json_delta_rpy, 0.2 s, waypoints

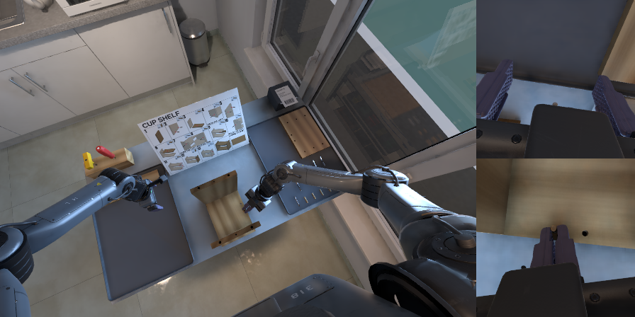R 273 -92 33, -15 57 -81, 96 27 1, 6. L 469 248 86, 0 -1 -100, 100 -1 0, 94. Base. Camera 209 -22 965, 30 -13 -94, -40 -92 0

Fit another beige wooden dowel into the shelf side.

{"right": {"position": {"x": -1.0, "y": 0.5, "z": -7.0}, "rotation": {"roll": -0.7, "pitch": -0.2, "yaw": -0.1}, "grip": 0.04}, "left": {"position": {"x": -0.3, "y": 0.7, "z": 0.2}}, "base": {"forward": -0.1, "left": -0.1, "turn_left": 0.0}}
